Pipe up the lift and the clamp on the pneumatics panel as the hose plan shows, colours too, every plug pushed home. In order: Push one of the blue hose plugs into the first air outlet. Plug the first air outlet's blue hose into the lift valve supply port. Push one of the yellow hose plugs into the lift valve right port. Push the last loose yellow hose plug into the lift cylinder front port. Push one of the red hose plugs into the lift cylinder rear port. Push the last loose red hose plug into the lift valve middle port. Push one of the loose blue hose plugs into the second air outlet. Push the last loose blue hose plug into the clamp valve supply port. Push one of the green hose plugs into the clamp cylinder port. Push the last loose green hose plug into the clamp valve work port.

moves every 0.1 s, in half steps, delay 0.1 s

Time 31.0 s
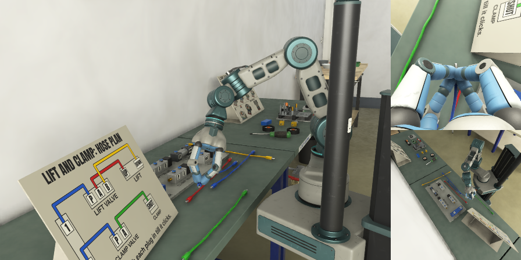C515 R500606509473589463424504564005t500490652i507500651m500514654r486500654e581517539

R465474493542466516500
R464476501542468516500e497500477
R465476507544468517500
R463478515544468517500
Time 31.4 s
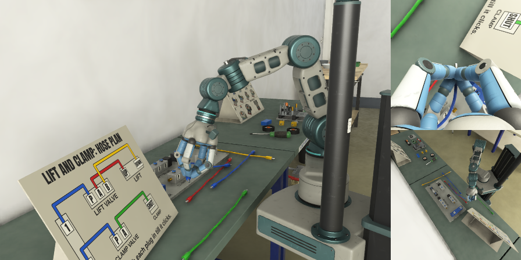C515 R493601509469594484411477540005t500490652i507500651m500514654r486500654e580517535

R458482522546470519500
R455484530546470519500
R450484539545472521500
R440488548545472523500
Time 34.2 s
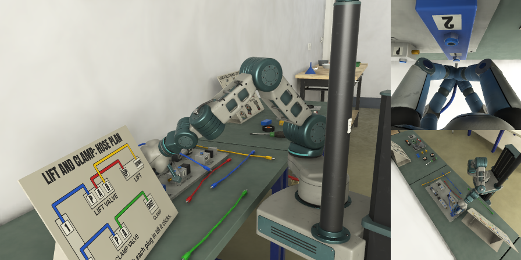C515 R449611535431559543427444461005t500490652i507500651m500514654r487500654e547532519

R500514500
R500512498
hold
hold
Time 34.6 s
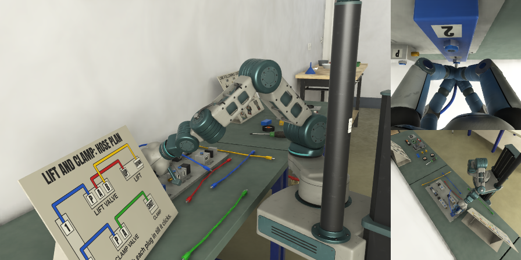C515 R449611535430557543428443460005t500490652i507500651m500514654r487500654e547532519

hold
hold
hold
R500506500
R500500500
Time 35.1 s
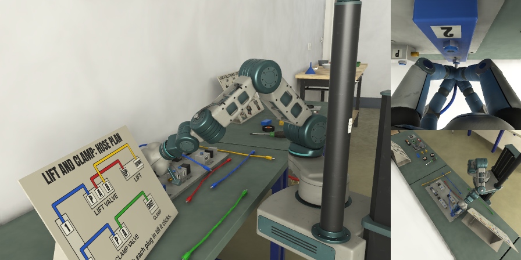C515 R449611535430557543428443460005t500490652i507500651m500514654r487500654e547532519

R500496502502500500500
R498496502503500507500
R498500500503500507500
R498508500503500505500
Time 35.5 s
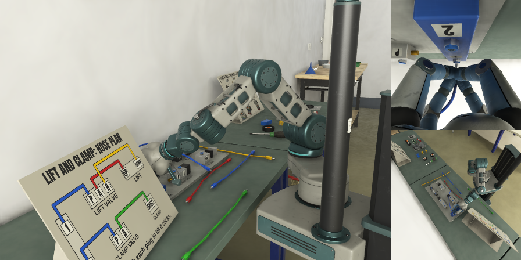C515 R449611535429555544429442459005t500490652i507500651m500514654r487500654e547533518

R498512500
R500510500
hold
R500510500
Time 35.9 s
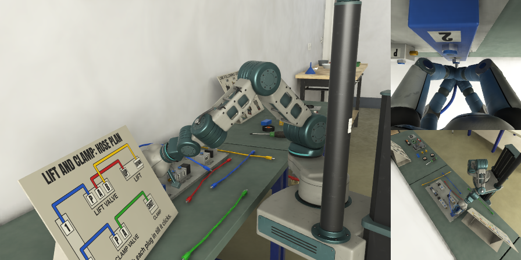C515 R448611535428553545431441459005t500490652i507500651m500514654r487500654e546534518

hold
hold
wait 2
R500504500
R500500500m500471479
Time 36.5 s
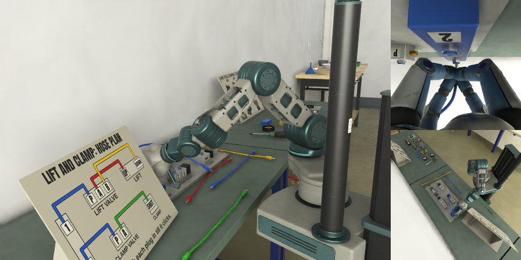C515 R448611535428553545431441459005t500490652i507500651m500514654r487500654e546534517

R500496500500500500500
R500492502502500502500
R500498502
R502510502
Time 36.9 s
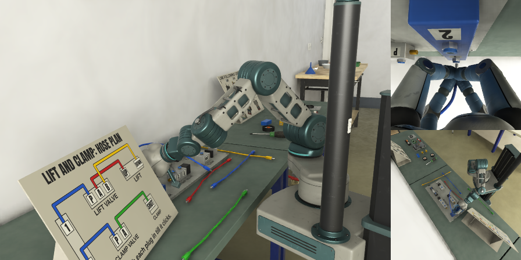C515 R448610536428552545431441458005t500490652i507500651m500514654r487500654e546534518

R500514502
R500510500
hold
R500504498500500500500
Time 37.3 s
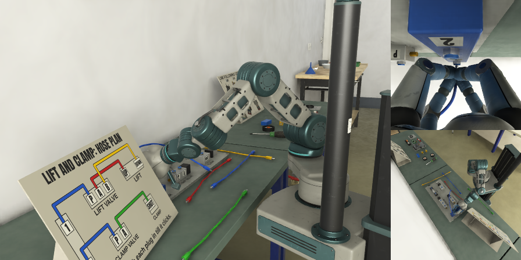C515 R448612536428552545431441458005t500490652i507500651m500514654r487500654e546534517

R500504500
hold
hold
hold
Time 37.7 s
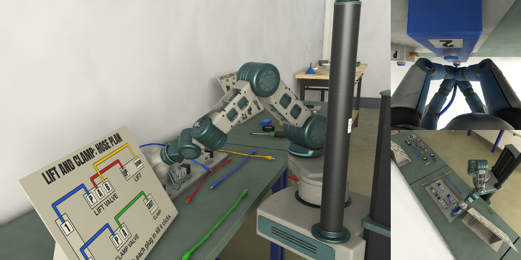C515 R448612536427552545432440458005t500490652i507500651m500514654r487500654e545535517

R502502498494500489500
R502500498485500476500
R500500498482498471500
R501498496482498471500
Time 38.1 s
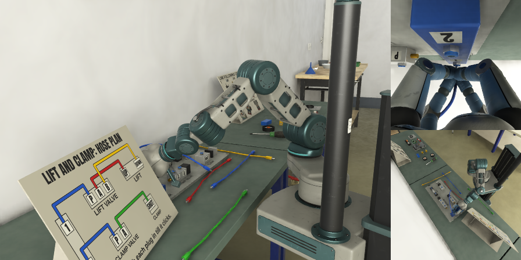C515 R448612536433562542425445462005t500490652i507500651m500514655r487500655e546531521

R503500496484500471500
R505500497484500473500r529500479
R505502495489498482500
hold
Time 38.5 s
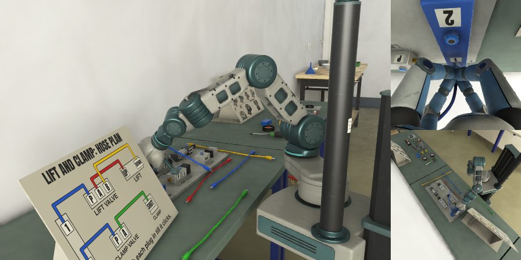C515 R449612536445576535417455467005t500490652i507500651m500514655r486500655e545529525

hold
R503504496500500498500
hold
R502504498
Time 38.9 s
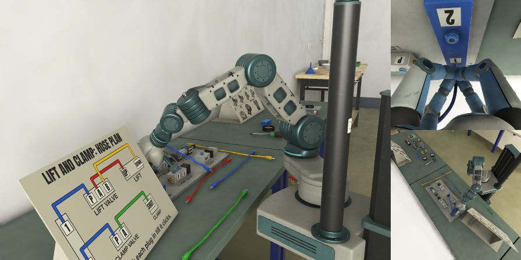C515 R449612535447578533416457468005t500490653i507500651m500514655r486500655e544529525

hold
hold
hold
R502510498
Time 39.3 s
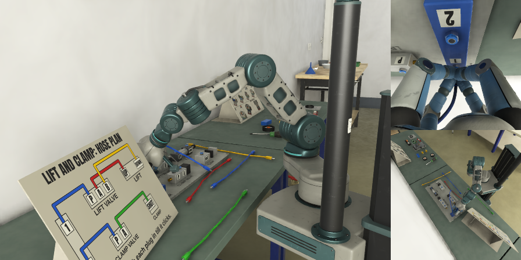C515 R449612535447578533416457467005t500490652i507500651m500514655r487500655e544529525

R502516498
R502522498
R502526498
R502526498
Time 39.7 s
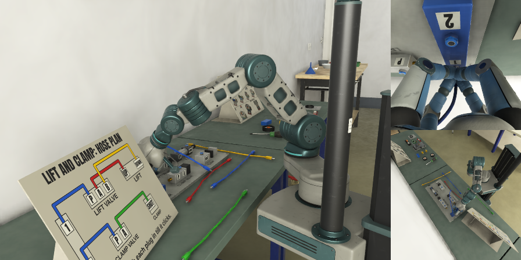C515 R449614535447578533416456467005t500490652i507500651m500514655r487500655e544529525

R502526498
hold
hold
hold
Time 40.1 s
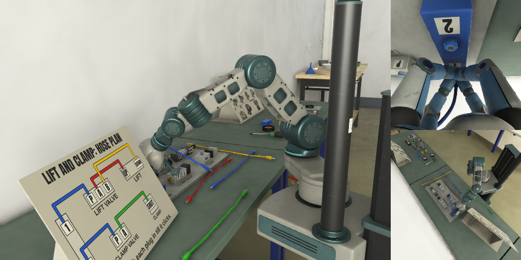C515 R449614535446577534417455468005t500490652i507500651m500514655r486500655e544530525

hold
hold
hold
hold
hold
hold
hold
hold
hold
hold
hold
Ri480500485
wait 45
R502508498m500471479r529500479
R502496498t500506496i490500493m500480488r519500488
R502492498t500490502i510500502m500501498r498500498
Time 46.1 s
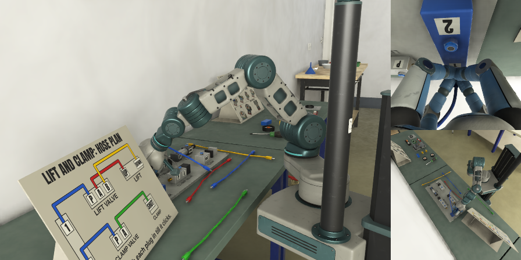C515 R449614535446577533416456467006t500490652i507500651m500515655r486500655e544530525

R505490497t500486504i518500506m500510502r490500502
R511486494t500479505i526500507m500520503r479500503
R520484489i520500505m500522503r478500503
R533478483m500513501r487500501
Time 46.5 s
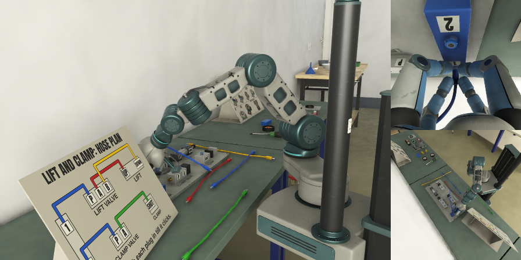C515 R451612534447578533416457467035t500473657i525500656m500526657r474500657e546528525

R542472476t500495500i506500500m500505500r493500500
R539474484494500497500t500495500i506500500m500503500r496500500
R531482495489498492500r498500500
R540482500484494487500
